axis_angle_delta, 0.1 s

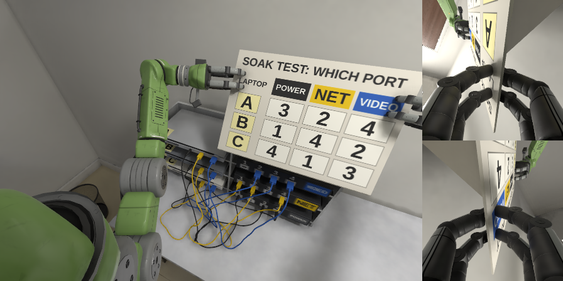R 624 -199 1306, 28 96 -3, -82 25 51, 0, tips 18 -4 145, 18 9 145, -18 9 145, -18 -4 145. L 617 177 1307, 32 -95 -4, 81 29 -51, 0, tips 18 7 146, 18 -6 146, -18 -6 146, -18 7 146. Base. Head 25 41. Camera 112 35 1530, 68 32 -66, 42 -91 0

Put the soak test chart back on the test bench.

right position: -3.3 -0.5 0.1; rotation: -0.93 -0.26 0.26 0.5; thumb: 0.0 2.6 -1.8; index: 0.0 -3.8 -2.6; middle: 0.0 -3.9 -2.7; ring: 0.0 3.9 -3.2
left position: -3.0 -0.4 0.1; rotation: 0.02 0.08 -1.00 0.5; thumb: 0.0 -2.9 -2.0; index: 0.0 4.0 -3.0; middle: 0.0 4.1 -3.1; ring: 0.0 -4.2 -3.3
base: 0.0 0.0 0.0
head: -0.1 0.0
